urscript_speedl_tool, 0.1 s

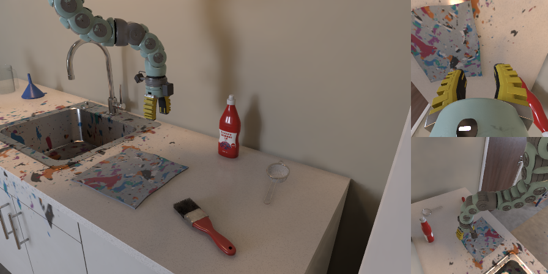R -149 352 959, 0 100 0, 50 0 86, 50. Camera 520, 1 41 91, 100 -2 0

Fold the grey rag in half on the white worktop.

speedl(in_tool([0.004, 0.004, 0.090, 0.00, 0.00, 0.00]), a=5)
rq_move(114)
